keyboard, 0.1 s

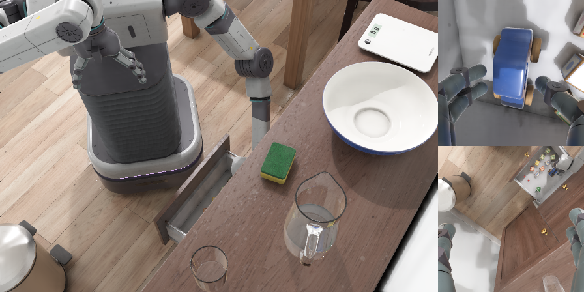R -279 794 699, 0 100 0, 99 0 16, 126, tips 0 -75 146, 12 74 147, -12 74 147. L 81 1668 798, 21 97 -15, -78 26 56, 55, tips 0 37 145, 12 -36 146, -12 -36 147. Camera 1734, -3 84 54, 100 4 0

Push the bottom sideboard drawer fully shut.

L> a4 r16 w3
